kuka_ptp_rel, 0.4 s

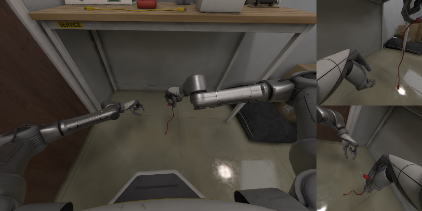R joints 69 61 -85 128 40 -53 66, 572 -102 453, -1 3 -100, 83 56 1, 0, tips 18 42 122, 19 63 124, 7 48 70, -11 46 62. L joints 41 49 -65 99 68 -19 27, 632 92 312, -11 -55 -83, -84 49 -22, 16, tips 15 -28 134, 16 -73 135, 7 -47 80, -11 -44 71. Torso joints 242. Base. Head -3 48. Camera 133 -4 939, 66 -3 -75, -5 -100 0

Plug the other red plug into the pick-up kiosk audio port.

R: PTP_REL {A1 6.07, A2 -1.98, A3 2.45, A4 1.16, A5 6.85, A6 -4.29, A7 0.99}
L: PTP_REL {A1 -3.17, A2 -4.80, A3 0.99, A4 -5.31, A5 3.43, A6 2.83, A7 3.66}
L: GRIP(16.3)
